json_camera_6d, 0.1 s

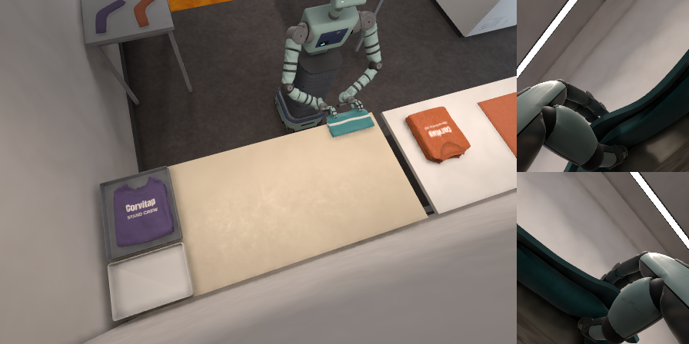R 506 -361 1648, 30 92 -24, 5 -27 -96, 32, tips 13 17 104, 18 62 105, 4 62 105. L 681 -410 1670, 29 92 -25, -5 28 96, 32, tips 12 -17 105, 18 -61 106, 4 -61 105. Base. Camera 1430, 3 -34 -94
{"right": {"position": [0.506, -0.361, 1.648], "rotation": [0.953, -0.274, 0.128, 0.051, -0.272, -0.961], "gripper": 0.032, "thumb": [0.013, 0.017, 0.104], "index": [0.018, 0.062, 0.105], "middle": [0.004, 0.062, 0.105]}, "left": {"position": [0.681, -0.410, 1.670], "rotation": [-0.956, 0.266, -0.124, -0.047, 0.277, 0.960], "gripper": 0.032, "thumb": [0.012, -0.017, 0.105], "index": [0.018, -0.061, 0.106], "middle": [0.004, -0.061, 0.105]}, "base": [0.000, 0.000, 0.000]}

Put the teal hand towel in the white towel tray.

{"right": {"position": [0.506, -0.360, 1.649], "rotation": [0.953, -0.274, 0.129, 0.052, -0.272, -0.961], "gripper": 0.029, "thumb": [0.013, 0.018, 0.104], "index": [0.018, 0.060, 0.105], "middle": [0.004, 0.061, 0.105]}, "left": {"position": [0.682, -0.410, 1.671], "rotation": [-0.956, 0.266, -0.124, -0.047, 0.277, 0.960], "gripper": 0.026, "thumb": [0.012, -0.020, 0.105], "index": [0.018, -0.058, 0.106], "middle": [0.004, -0.060, 0.105]}, "base": [0.000, 0.000, 0.000]}
